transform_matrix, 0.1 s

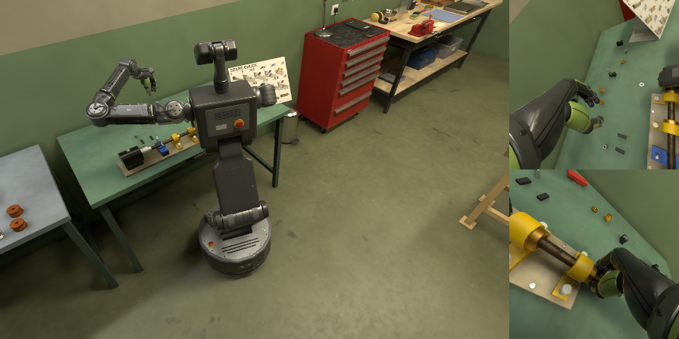R 323 118 891, 1 0 -100, 94 35 1, 0, tips 16 39 123, 22 51 125, 6 44 123, -12 49 121, -28 58 110. L 400 319 1155, 0 0 -100, -87 50 0, 26, tips 15 -26 124, 24 -67 125, 6 -67 125, -10 -40 66, -21 -39 59. Base. Camera -1131 228 1980, 67 -22 -71, -31 -95 0
right matrix: -0.350 0.937 0.007 0.323 0.937 0.350 -0.001 0.118 -0.003 0.006 -1.000 0.891; gripper: 0.000; thumb: 0.016 0.039 0.123; index: 0.022 0.051 0.125; middle: 0.006 0.044 0.123; ring: -0.012 0.049 0.121; little: -0.028 0.058 0.110
left matrix: -0.496 -0.868 0.001 0.400 -0.868 0.496 -0.004 0.319 0.003 -0.003 -1.000 1.155; gripper: 0.026; thumb: 0.015 -0.026 0.124; index: 0.024 -0.067 0.125; middle: 0.006 -0.067 0.125; ring: -0.010 -0.040 0.066; little: -0.021 -0.039 0.059
base: 0.000 0.000 0.000

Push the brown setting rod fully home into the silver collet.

right matrix: -0.347 0.938 0.008 0.323 0.938 0.347 -0.004 0.118 -0.006 0.006 -1.000 0.893; gripper: 0.001; thumb: 0.015 0.035 0.123; index: 0.022 0.055 0.125; middle: 0.007 0.049 0.123; ring: -0.012 0.053 0.121; little: -0.028 0.062 0.110
left matrix: -0.496 -0.868 0.001 0.399 -0.868 0.496 -0.003 0.319 0.003 -0.002 -1.000 1.155; thumb: 0.014 -0.026 0.124; index: 0.024 -0.067 0.126; middle: 0.007 -0.067 0.125
